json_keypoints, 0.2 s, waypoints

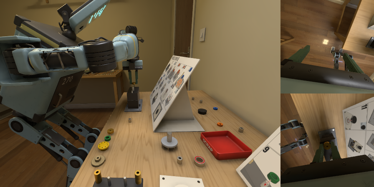R 484 -5 129, 0 0 -100, 100 0 0, 23. L 448 363 248, 0 0 -100, 0 -100 0, 110. Base. Camera 570 -757 297, -6 95 -30, 100 5 -5
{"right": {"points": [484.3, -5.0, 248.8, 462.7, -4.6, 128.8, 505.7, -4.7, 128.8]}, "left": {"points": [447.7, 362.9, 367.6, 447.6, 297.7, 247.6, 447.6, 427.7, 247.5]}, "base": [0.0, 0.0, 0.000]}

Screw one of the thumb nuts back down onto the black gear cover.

{"right": {"points": [485.2, -5.9, 246.1, 466.7, -5.4, 126.1, 503.8, -5.5, 126.1]}, "base": [0.0, 0.0, -0.001]}
